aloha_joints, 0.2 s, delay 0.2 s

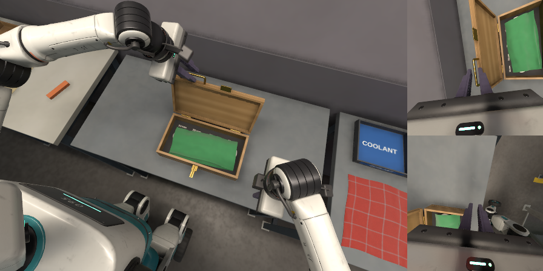R joints -30 99 43 120 -77 96 -58, 346 -385 129, 0 0 -100, -100 -7 0, 16. L joints 113 4 -92 67 -85 76 -24, 588 -72 246, 41 -21 -89, -91 -6 -41, 19. Torso joints 328. Base. Camera 241 -258 725, 33 15 -93, 38 -92 -1
[1.978, 0.064, -1.612, 1.165, -1.481, 1.329, -0.418, 0.15, -0.524, 1.732, 0.742, 2.097, -1.344, 1.683, -1.007, 0.12, 0.328, 0.000, 0.000, 0.000]

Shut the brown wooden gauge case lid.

[1.978, 0.063, -1.613, 1.165, -1.481, 1.329, -0.418, 0.11, -0.524, 1.732, 0.742, 2.097, -1.344, 1.683, -1.007, 0.12, 0.328, 0.000, 0.000, 0.000]
